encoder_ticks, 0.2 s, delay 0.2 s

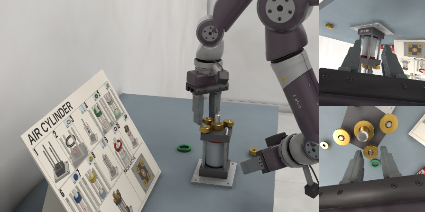R joints -18 53 22 67 0 37 59, 520 -37 139, 0 0 -100, 65 76 0, 35. L joints -3 49 63 97 -27 -80 -15, 367 73 88, 66 -48 -57, 59 81 0, 42. Torso joints 885. Base. Camera 173 1162 633, 34 -87 -35, -93 -37 1
1841,2656,2300,2813,2050,2467,2717,35,2013,2604,2760,3148,1740,1142,1877,42,885,0,0,2048

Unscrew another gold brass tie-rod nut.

1841,2636,2315,2836,2048,2450,3322,35,2013,2604,2760,3148,1740,1142,1877,42,885,0,0,2048
